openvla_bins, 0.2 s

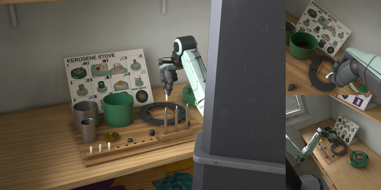R 107 -20 1372, 1 92 40, -30 -38 88, 0, tips 20 43 148, 22 67 150, 8 53 76, -14 51 68. Base. Camera 721, -2 -91 -41

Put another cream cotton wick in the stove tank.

154 116 152 127 140 133 0 128 128 128 128 128 128 128 128 128 128 128 128 128 128 128
